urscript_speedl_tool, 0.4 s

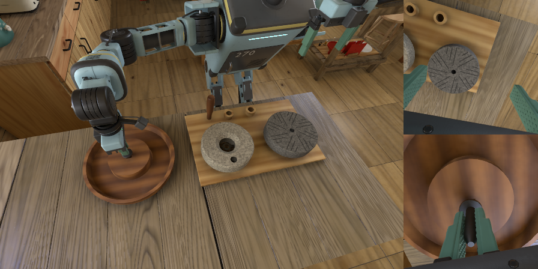R -224 533 288, 0 100 0, 27 0 -96, 13. L 346 308 495, 0 100 0, 96 0 27, 110. Base. Camera 634, 3 84 54, 100 -3 0

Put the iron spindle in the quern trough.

speedl(in_tool([0.002, 0.000, 0.025, 0.00, 0.00, 0.00]), a=5) # right
rq_move(255) # right
speedl(in_tool([0.000, 0.000, 0.000, 0.00, 0.00, 0.00]), a=5) # left
rq_move(0) # left
set_base([0.000, 0.000, 0.000])
